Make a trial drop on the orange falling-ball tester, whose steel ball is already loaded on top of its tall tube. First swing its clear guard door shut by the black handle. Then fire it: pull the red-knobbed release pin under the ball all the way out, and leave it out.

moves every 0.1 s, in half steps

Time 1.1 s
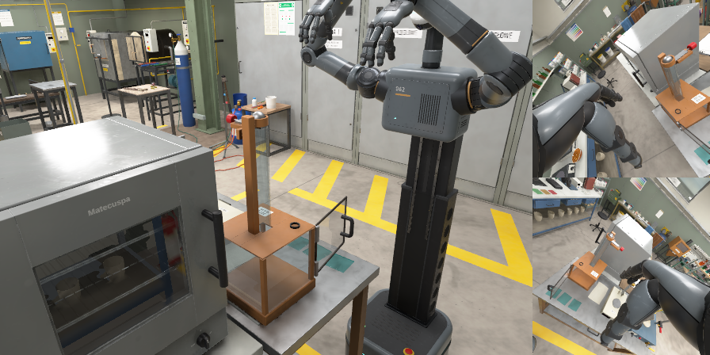C525 R546529610501600500429500430096t517487622i529606624m506607625r482607621e550550684 L570535501501600501571499570096t517513622i529394624m506393625r482393621e653546498

hold
R497512490500496500500t500505502i499494501m500494500r501494500
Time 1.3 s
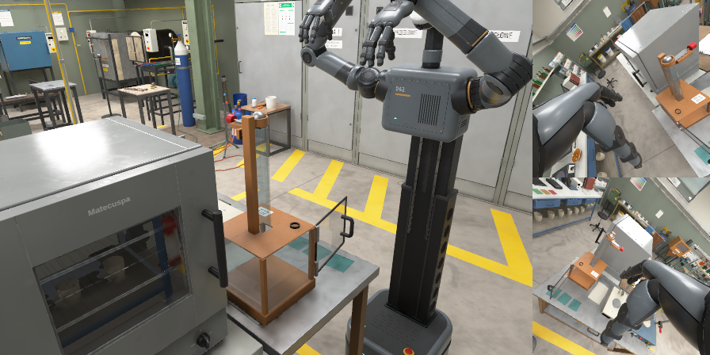C525 R546530609501600500429500430096t517488622i529606624m506607625r482607621e550550684 L570534501501600501571499570096t517513622i529394624m506393625r482393621e653546498

R488530475502490498500t500511502i499489501m500488500r501488500e487518496
R480552458502484498500i499489501m500488500r501488500e483528492
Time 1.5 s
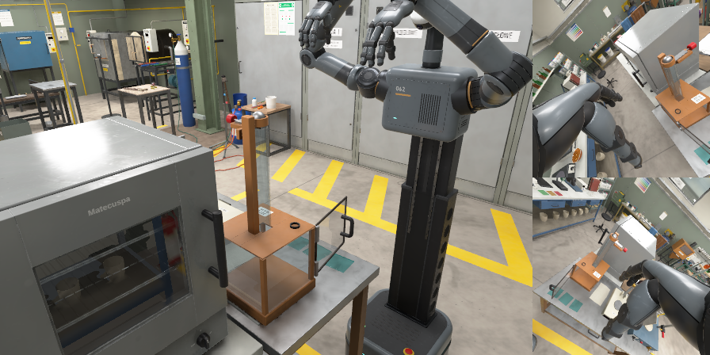C525 R544534606502600501433502426086t517495624i528597625m506598625r483598621e549552683 L570534502501600501571499570096t517513622i529394624m506393625r482393621e653546498

R474566447502478498500t500510500i499488500m500488500r501489500e476540489
R475576437502474498500t500510500i499488500m500488500r501488500e476542487
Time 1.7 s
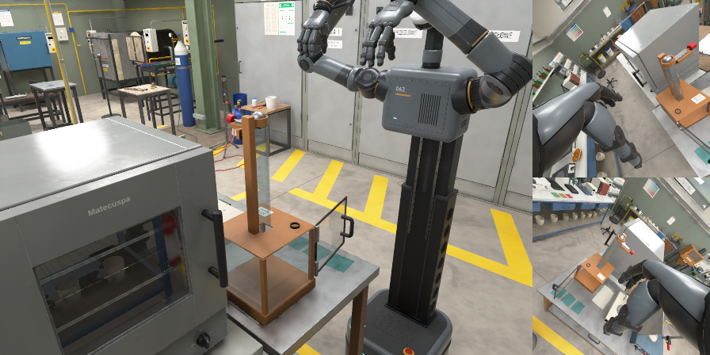C525 R542542600502600502440503420074t517501624i527590625m506591625r483591621e546556682 L570535501501600501571499570096t517513622i529394624m506393625r482393621e653546498

R476580431502474498500t500510500i499489500m500488500r501488500
R480582430500472498500t500511500i499489500m500488500r501488500
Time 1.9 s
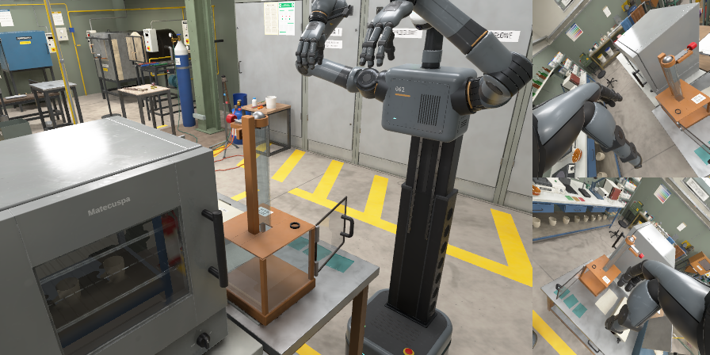C525 R539551592503600503448504415060t517507624i527583625m506583625r484583621e544560681 L570535501501600501571499570096t517513622i529394624m506393625r482393621e653546498

R486582429500472498500t500510500i499489500m500488500r501488500
R490582427500472500500t500509500i500495500m500495500r500495500
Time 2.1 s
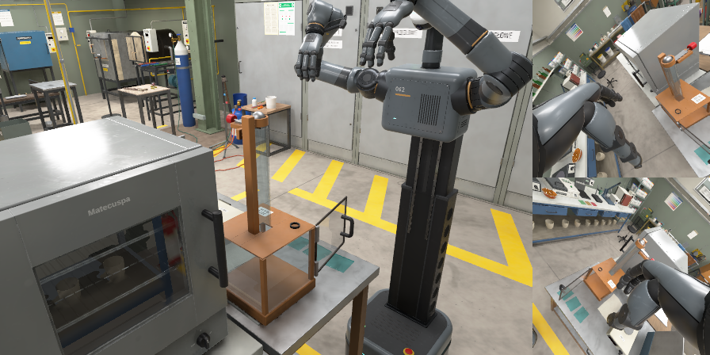C525 R538560585503600504457505410046t517513624i526576625m506576625r485576621e543563679 L570535501501600501571499570096t517513622i529394624m506393625r482393621e653546498

R492582426498472502500t500509500i500496500m500495500r500496500e476532471
R495580424499472504500t500508499i499493499m500497499r500498500e468542460
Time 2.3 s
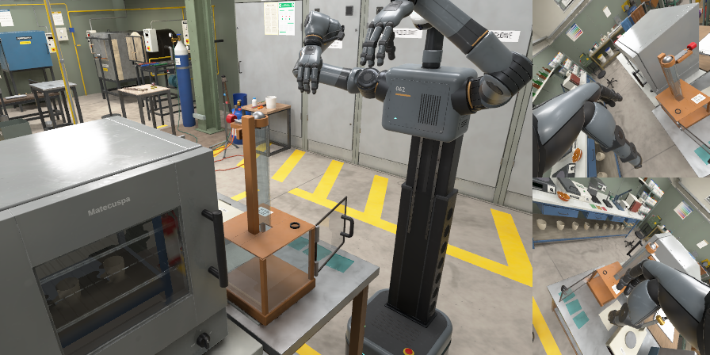C525 R537567579502600504465505407042t517517624i526575625m506575625r485575621e540565677 L570534501501600501571499570096t517513622i529394624m506393625r482393621e653546498

R499582423499472504500t500500499i500498500m500498500e469542452
R505582423499472506500t500502500i500498500m500499500
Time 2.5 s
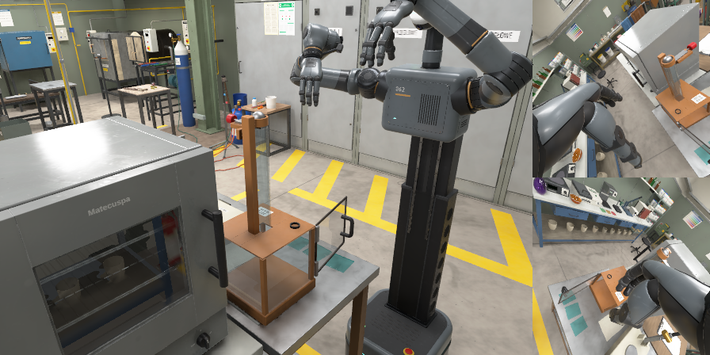C525 R537578569500600505478505403036t517520623i526571625m506573624r485574621e537570671 L570535501501600501571499570096t517513622i529394624m506393625r482393621e653546498

R512582424499472508500t499500500i500502500
R518580427499474510500t500501500
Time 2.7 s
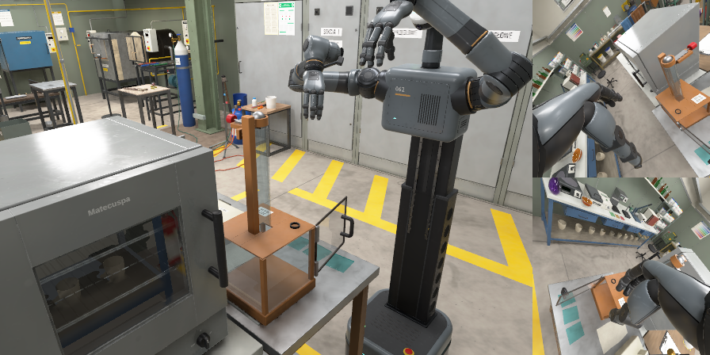C525 R538585562498600505485504401036t517520623i526572625m506573624r485573621e534575665 L570535501501600501571499570096t517513622i529394624m506393625r482393621e653546498

R524578428498476512500
R530580429496476515500
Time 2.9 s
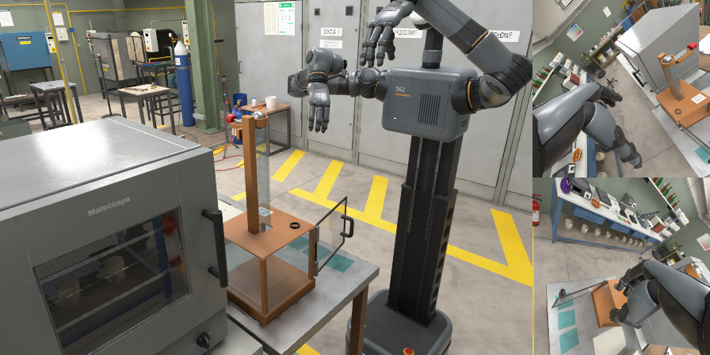C525 R542596553491600504497504400036t517521623i526573624m506573624r485573621e532579659 L570535501501600501571499570096t517513622i529394624m506393625r482393621e653546498

R535582433496478517500
R541582436497480521500
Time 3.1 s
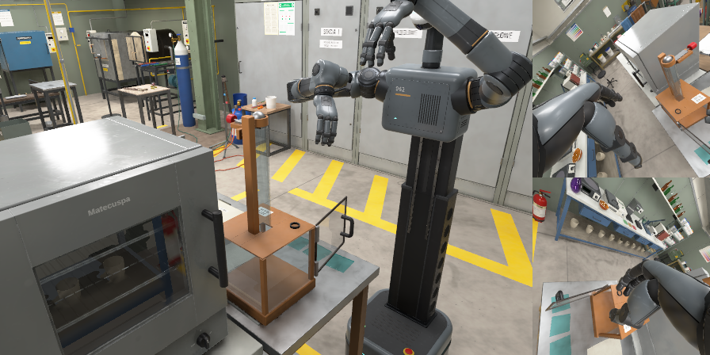C525 R545605545485599502505503400036t517521623i526573624m506573624r485573621e531584653 L570535501501600501571499570096t517513622i529394624m506393625r482393621e653546498

R548580439497482523500
R555582444498484527500
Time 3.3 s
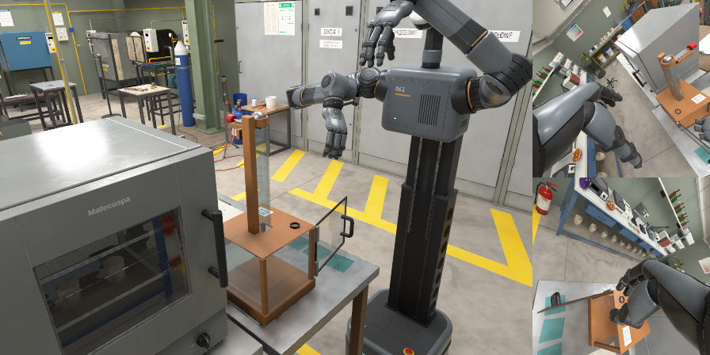C525 R549612540479598501510503401036t517521623i526573624m506573624r485573621e531589647 L570535501501600501571499570096t517513622i529394624m506393625r482393621e653546498

R560584451496486529500
R563584459497490533500
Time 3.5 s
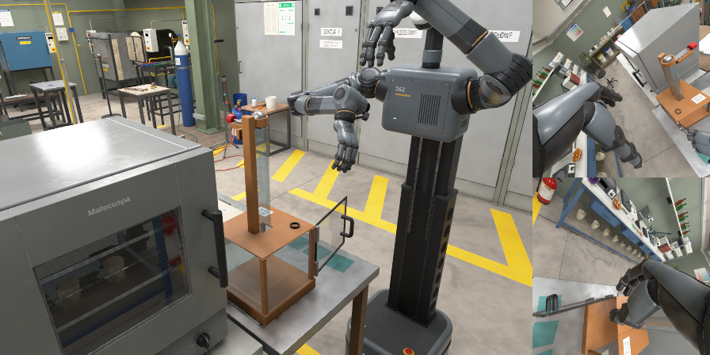C525 R555621535468595498515503401036t517521623i526573624m506573624r485573621e532594640 L570535501501600501571499570096t517513622i529394624m506393625r482393621e653546498

R566586467495492535500
R565588477495496537500
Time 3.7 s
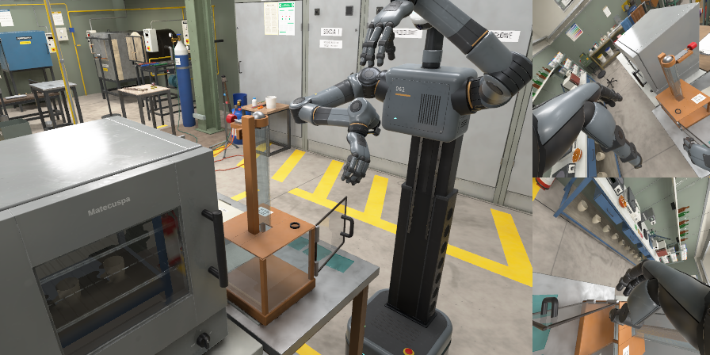C525 R562630531457590496518504402036t517521623i526573624m506573624r485573621e534600634 L570535501501600501571499570096t517513622i529394624m506393625r482393621e653546498

R565588485495498537500
R560586494493500539500
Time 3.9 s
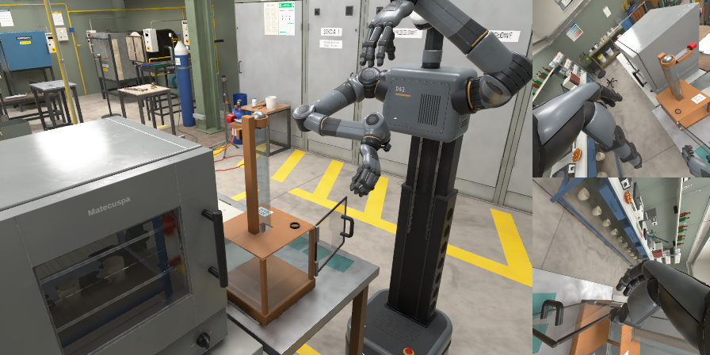C525 R571642529441581493518505402036t517521623i526573624m506573624r485573621e537606628 L570535501501600501571499570096t517513622i529394624m506393625r482393621e653546498

R555586502493502539500
R550588511493504537500
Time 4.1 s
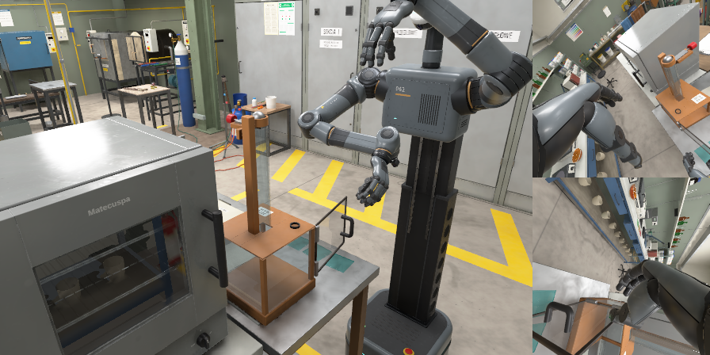C525 R576651530430571492516505401036t517521623i526573624m506573624r485573621e541612623 L570535501501600501571499570096t517513622i529394624m506393625r482393621e653546498

R543588518493506537500e541544464
R532590526493506537500e542542470
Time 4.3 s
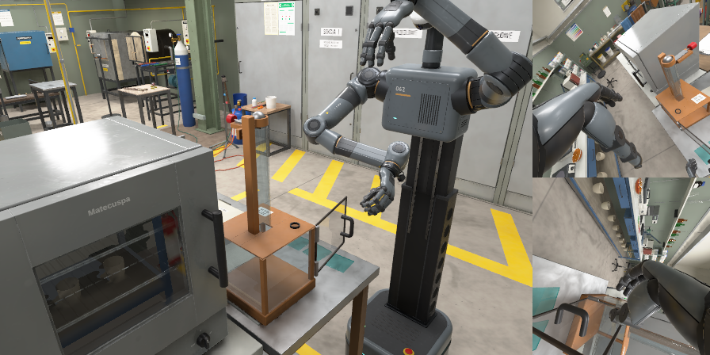C525 R580660532420560492513504401036t517521623i526573624m506573624r485573621e546617619 L570535501501600501571499570096t517513622i529394624m506393625r482393621e653546498

R523592531493508535500e544544480
R509588533492508531500e539540491
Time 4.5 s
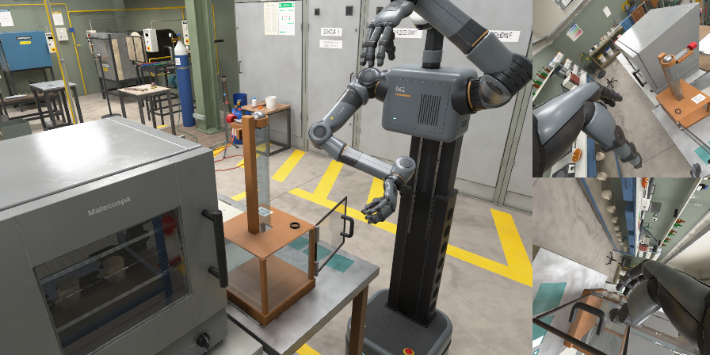C525 R582668535415552493510503401036t517521623i526573624m506573624r485573621e551622616 L570535501501600501571499570096t517513622i529394624m506393625r482393621e653546498

R490576532494508527500e530530500
R477560523497506519500
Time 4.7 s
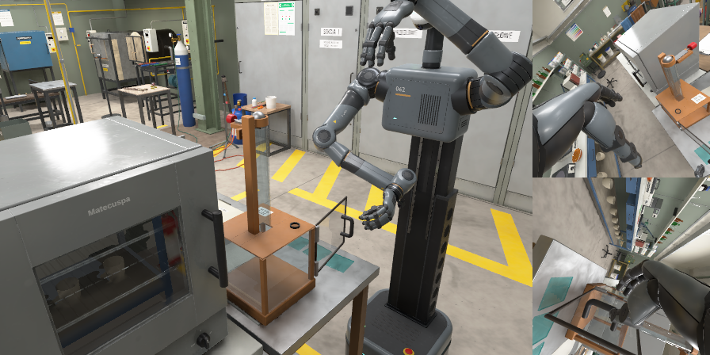C525 R580677539409540494507501400036t517521623i526573624m506573624r485573621e554625616 L570535501501600501571499570096t517513622i529394624m506393625r482393621e653546498

R473540512497504510500
R478520505
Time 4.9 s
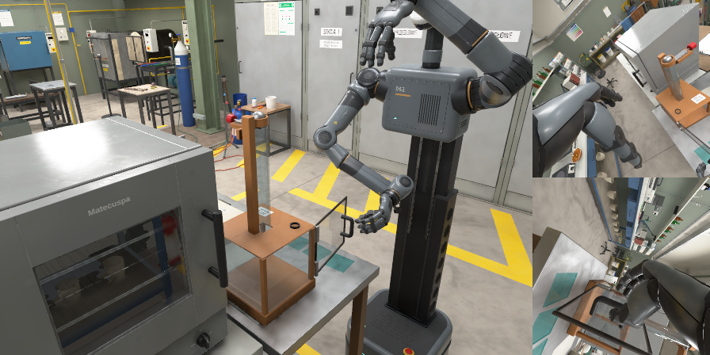C525 R577681540407537495506500400036t517521623i526573624m506573624r485573621e555627617 L570535501501600501571499570096t517513622i529394624m506393625r482393621e653546498

R490508501
hold
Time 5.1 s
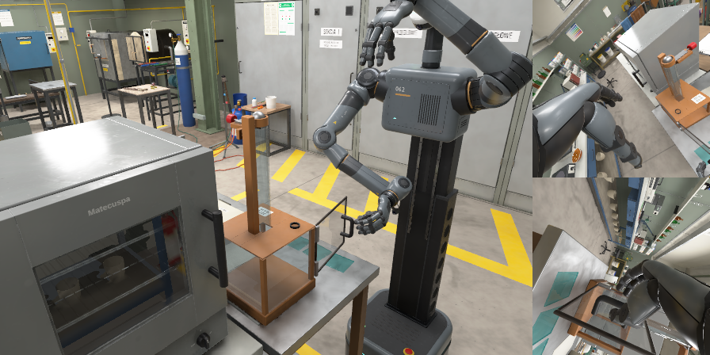C525 R577681540407537495506500400036t517521623i526573624m506573624r485573621e555627618 L570535501501600501571499570096t517513622i529394624m506393625r482393621e653546498

hold
R498500500r500499500
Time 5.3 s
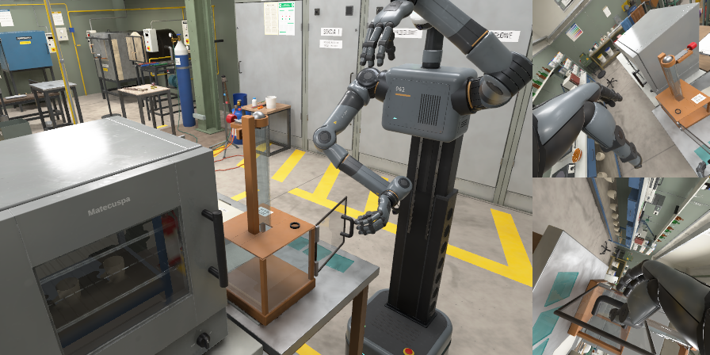C525 R577681540407538495506500400036t517521623i526573624m506573624r485573621e555627618 L570535501501600501571499570096t517513622i529394624m506393625r482393621e653546498

R488510498t500501500r500498500
R477522493t500505500i500497500m500499500r500496500
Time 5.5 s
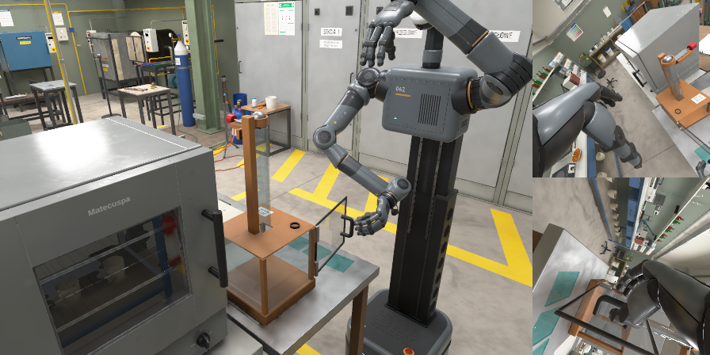C525 R576682540407537495506500400036t517521623i526573624m506573624r485572621e555626618 L570535501501600501571499570096t517513622i529394624m506393625r482393621e653546498

R473520496t500504500i500496500m500496500
R475512497i500499500m500499500r500496500
